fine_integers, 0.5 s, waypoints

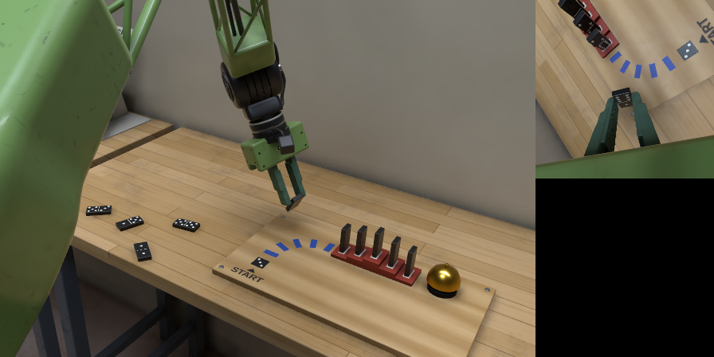R 825 -297 74, -16 -34 -93, -56 81 -20, 23. Base. Camera -56 -223 579, 89 -2 -46, -1 -100 2
82470,-29687,7444,8031,-27361,4171,2337,0,0,0

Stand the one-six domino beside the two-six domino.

77567,-34679,5775,10478,-19949,5561,1444,-28,-35,2
